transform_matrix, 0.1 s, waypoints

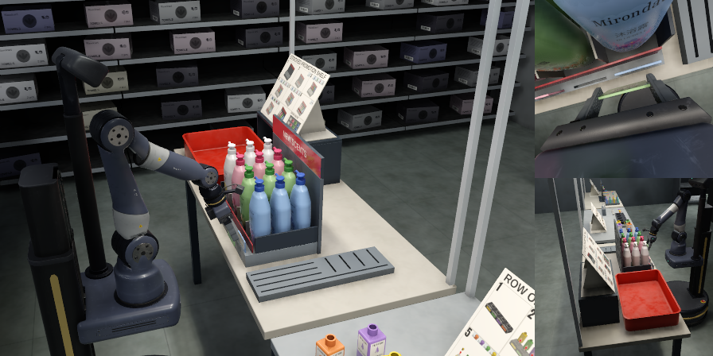R 371 74 876, 35 0 -94, 1 -100 0, 79. Base. Camera 19 -1450 1799, 27 86 -43, 95 -30 -1
matrix: 0.936 0.013 0.351 0.371 0.013 -1.000 0.001 0.074 0.351 0.003 -0.936 0.876; gripper: 0.079
base: 0.000 0.000 0.000

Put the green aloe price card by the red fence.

matrix: 0.937 0.013 0.349 0.382 0.012 -1.000 0.004 0.121 0.349 0.000 -0.937 0.876; gripper: 0.067
base: 0.000 -0.001 0.000
